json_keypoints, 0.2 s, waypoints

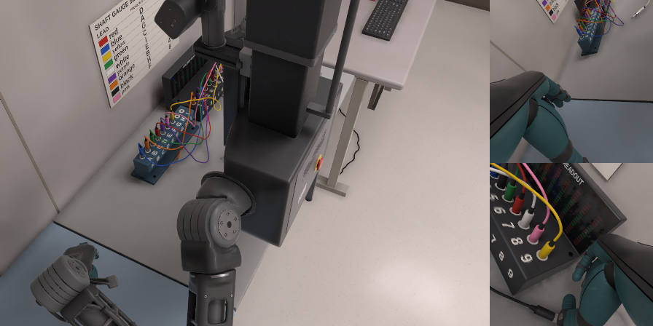R 461 -673 67, 6 -2 -100, 86 51 5, 12, tips 18 28 106, 17 66 108, 7 43 74, -10 40 66. L 254 397 228, -1 0 -100, -64 77 0, 96, tips 15 12 123, 21 -106 124, 4 -106 125, -13 -107 122. Base. Camera -213 666 1148, 26 -60 -76, -90 -44 3
{"right": {"points": [453.1, -671.1, 186.2, 447.0, -681.2, 65.8, 474.3, -665.0, 67.2], "thumb": [17.7, 28.0, 106.5], "index": [17.3, 66.1, 107.7], "middle": [6.6, 43.3, 74.4], "ring": [-10.2, 40.4, 65.7]}, "left": {"points": [255.0, 396.5, 347.9, 217.1, 441.2, 228.2, 291.5, 352.2, 227.6], "thumb": [15.0, 12.0, 123.1], "index": [21.1, -105.7, 124.2], "middle": [4.0, -106.2, 125.3], "ring": [-12.5, -106.9, 121.5]}, "base": [0.0, 0.0, 0.000]}

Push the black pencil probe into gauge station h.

{"right": {"points": [452.0, -665.1, 176.2, 451.1, -688.0, 57.4, 477.5, -669.7, 58.0], "thumb": [18.3, 28.0, 106.3], "index": [17.1, 66.6, 107.3], "middle": [6.6, 43.4, 74.2], "ring": [-10.1, 40.2, 65.4]}, "left": {"points": [255.2, 396.2, 347.9, 217.4, 440.9, 228.1, 291.7, 351.9, 227.6]}}
